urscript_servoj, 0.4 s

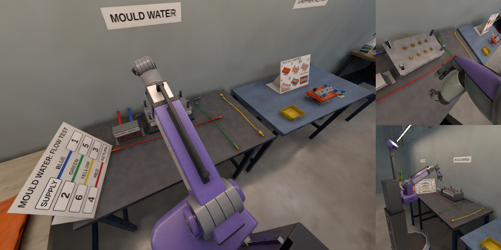R joints 7 116 52 -17 -104 67, 569 -94 337, 2 32 -95, 20 -93 -31, 35, tips 15 22 122, 23 72 123, 6 73 122, -9 32 78, -18 32 70. Torso joints 710. Base. Camera 19 123 808, 53 -40 -75, -60 -80 0
servoj([0.1227, 2.0176, 0.052, -0.2960, -1.8229, 1.1729])
rq_move(159)
set_thumb([0.015, 0.022, 0.122])
set_index([0.023, 0.072, 0.123])
set_middle([0.006, 0.073, 0.122])
set_ring([-0.009, 0.032, 0.078])
set_little([-0.018, 0.032, 0.070])
set_torso([0.710])
set_base([0.000, 0.000, 0.0000])

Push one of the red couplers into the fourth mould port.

servoj([0.2862, 1.9907, 0.077, -0.4053, -1.8795, 1.4627])
set_index([0.023, 0.073, 0.123])
set_middle([0.006, 0.073, 0.123])
set_ring([-0.009, 0.031, 0.078])
set_little([-0.017, 0.032, 0.071])
